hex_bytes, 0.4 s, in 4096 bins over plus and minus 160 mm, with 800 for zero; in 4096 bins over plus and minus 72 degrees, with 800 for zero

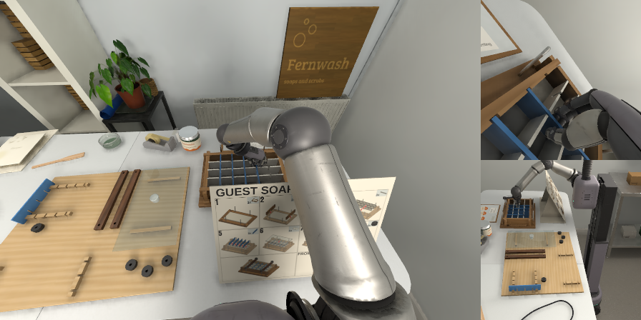R 64 503 413, 6 100 -3, 100 -6 5, 6, tips 12 31 105, 20 49 105, 6 49 105, -8 36 47. Base. Head -6 49. Camera 563, 0 75 66, 100 0 0

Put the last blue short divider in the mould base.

88177551081B8117E2C677FE7C48037FE82E7FE80282F7FF8007E3851800800800800800
